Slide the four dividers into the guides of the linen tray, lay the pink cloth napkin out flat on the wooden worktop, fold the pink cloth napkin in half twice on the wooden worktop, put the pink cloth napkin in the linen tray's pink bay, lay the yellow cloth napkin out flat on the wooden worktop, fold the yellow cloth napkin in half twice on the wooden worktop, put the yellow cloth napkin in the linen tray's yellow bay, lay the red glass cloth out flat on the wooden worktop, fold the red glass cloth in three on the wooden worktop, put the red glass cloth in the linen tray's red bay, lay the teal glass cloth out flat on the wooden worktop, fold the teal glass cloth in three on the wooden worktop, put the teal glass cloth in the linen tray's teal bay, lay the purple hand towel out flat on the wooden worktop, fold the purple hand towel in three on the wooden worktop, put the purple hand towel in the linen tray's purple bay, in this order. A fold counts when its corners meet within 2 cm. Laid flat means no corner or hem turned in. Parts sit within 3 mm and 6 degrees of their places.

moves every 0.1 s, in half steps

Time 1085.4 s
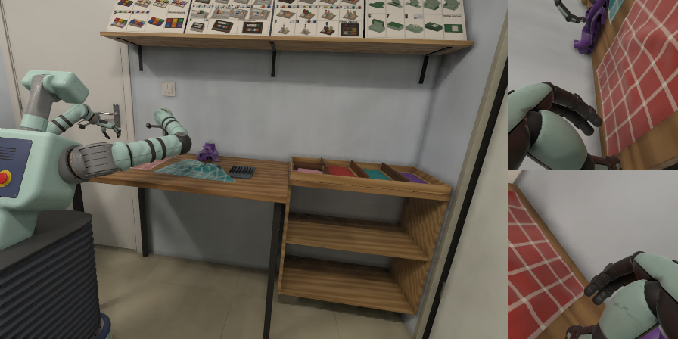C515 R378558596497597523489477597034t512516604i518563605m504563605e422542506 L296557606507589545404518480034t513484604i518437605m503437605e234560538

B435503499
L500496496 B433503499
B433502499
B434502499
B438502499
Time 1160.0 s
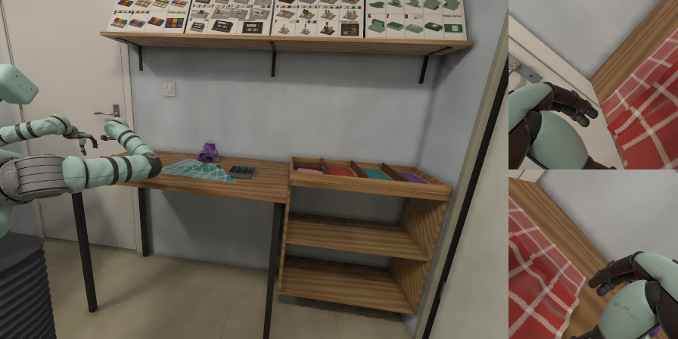C515 R357566547505595530513470594062t513502605i518577606m504577605e405557465 L294566556504595531486531406061t513498604i518424605m503423605e222551490

B454500500
R502502502 B465501500
B478501500
hold
hold
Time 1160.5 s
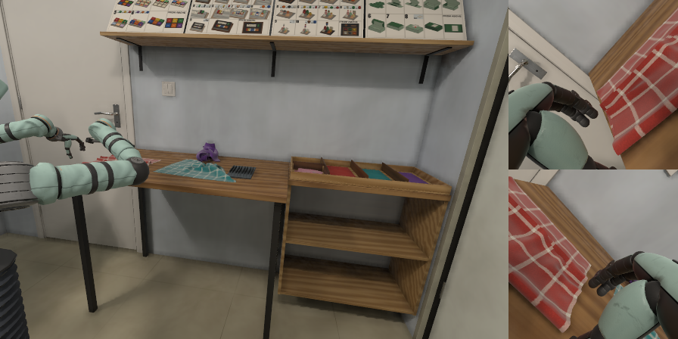C515 R354566531505595530513470594062t513502605i518577606m504577605e402557449 L291566540504595531486531406061t513498604i518424605m503423605e220551474

hold
hold
hold
hold
hold
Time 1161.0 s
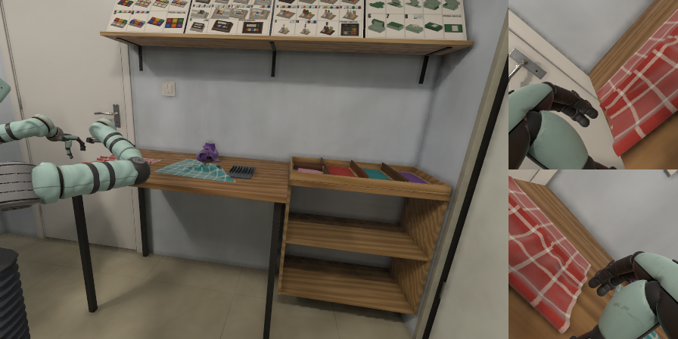C515 R354566531505595530513470594062t513502605i518577606m504577605e402557449 L291566540504595531486531406061t513498604i518424605m503423605e220551474

hold
hold
hold
R501500506498500500500 L503498508498500500500t500501500
R502504516494500501500t500498500i500502500m500501500 L507502521494502501500t500502500i500498500m500498500
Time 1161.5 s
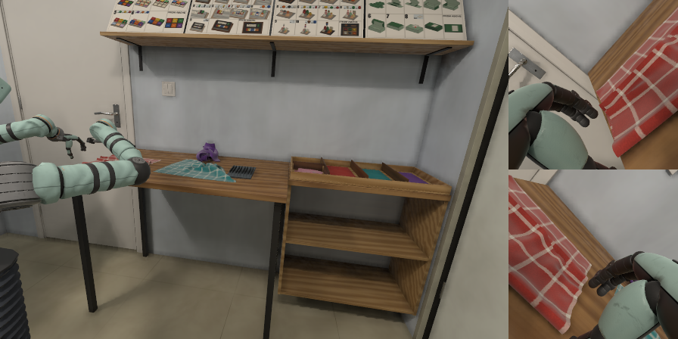C515 R354567532504596529513471595062t513502605i518577606m504577605e402557449 L292567542504595530486530406061t513498604i518424605m503423605e221551474

R505506526488498501500 L510506531488504501500
R506508532486498502500t500497500i500502500m500503500 L512506535486504504500t500502500i500498500m500498500
R506508534486500502500m500502500 L515506539486504504500
R506508536486500502500t500498500i500502500m500503500 L515506541486504502500t500502500i500498500m500498500
R506508536486498502500 L513508541486504502500
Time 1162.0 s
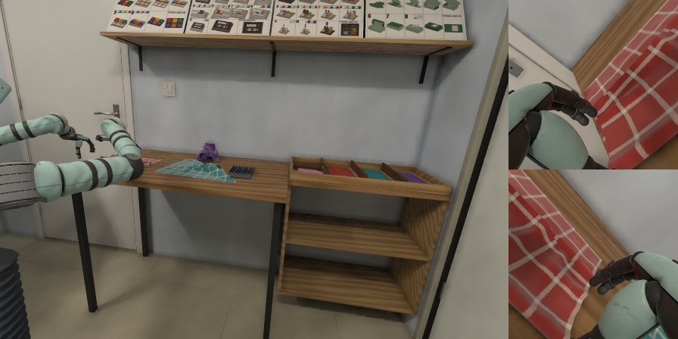C515 R356570541503599516513484598068t512499605i518579606m504580605e394554454 L295570552503599517482517403067t512501604i518421605m503421605e232549477

R504510534486498502500t500499500i500502500 L513510539486504504500
R504512530488500501500 L510510535488504503500
R503514528490500501500 L508510531490502501500
R503512524492500501500 L505512528490502501500
R503512522492500501500 L505514522492500503500
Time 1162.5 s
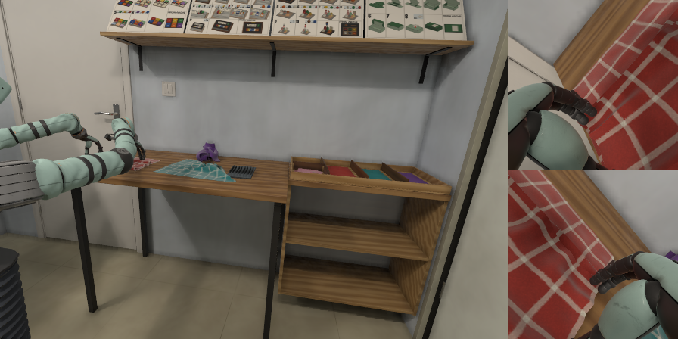C515 R357574550501600504512496599071t512498605i518581606m504581605e383551458 L298574562501600503478504402069t512502604i518420605m503420605e249546479

R504514516494500501500 L502514516496500502500
R501514510496500500500 L501514510498500500500
R501512506 L500514502
R500510500 L498512496
R500508496 L497510494500500502500
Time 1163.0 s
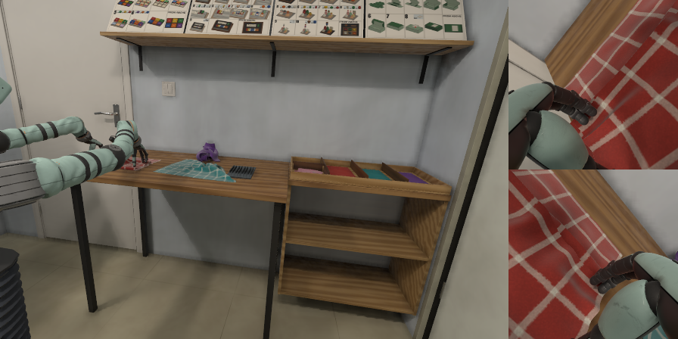C515 R358579554500600500512500599071t512498605i518581606m504581605e376549460 L298578566500600501478501402069t512502604i518420605m503420605e258545478

R500506496 L499506494
hold
L497498490
L497498490
hold
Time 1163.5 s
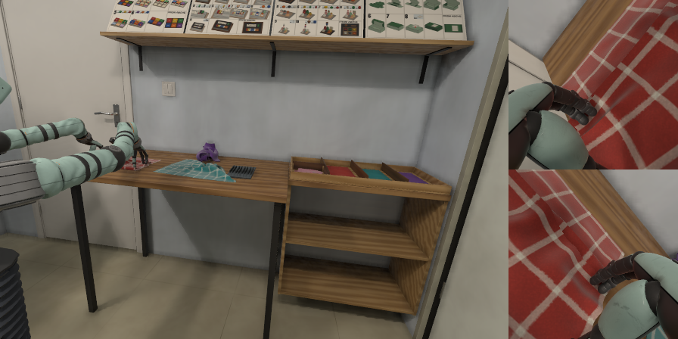C515 R358580554500600500512500599071t512498605i518581606m504581605e376550460 L298580566499600500478500402069t512502604i518420605m503420605e259546478

hold
hold
R499498492
R501498490
hold
R499496494
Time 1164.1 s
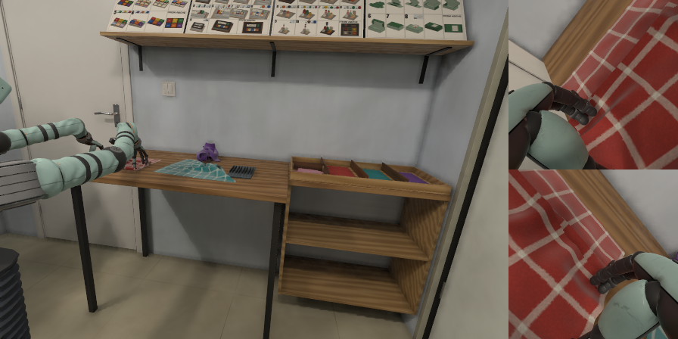C515 R358580554500600500512500599071t512498605i518581606m504581605e377551460 L299580566499600500478500402069t512502604i518420605m503420605e259546478

hold
hold
hold
R499498494 L497498492
R499500494 L497502492
R501502494
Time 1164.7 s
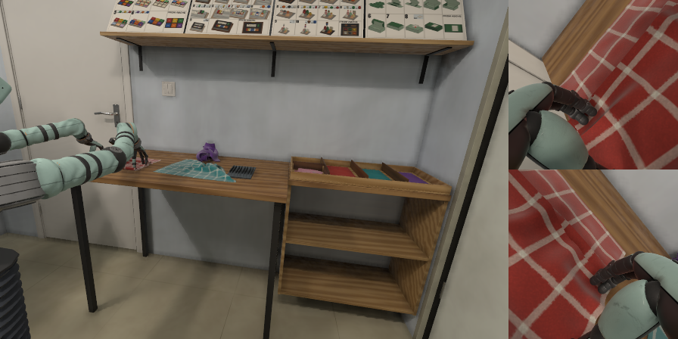C515 R358581554500600500512500599071t512498605i518581606m504581605e377551460 L298580566499600500478500402069t512502604i518420605m503420605e259546478

R501502494 L499502490
R499502494 L499502490
R499502494 L497502492
R500504496 L497504492
L497504492
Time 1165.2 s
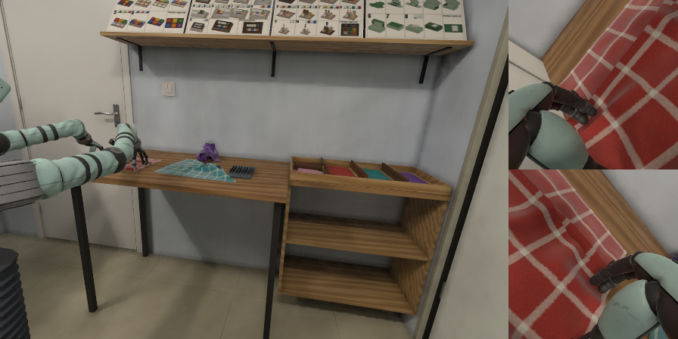C515 R358581553500600500512500599071t512498605i518581606m504581605e377551460 L299581566499600501478501402069t512502604i518420605m503419605e258547478

R500502496 L497504494
hold
L497504494t500501500
R500504496m500499501 Lm501500501
Rt501499500
R500502496i500499499 Li499499500
hold
Lm500501501
Ri500501500
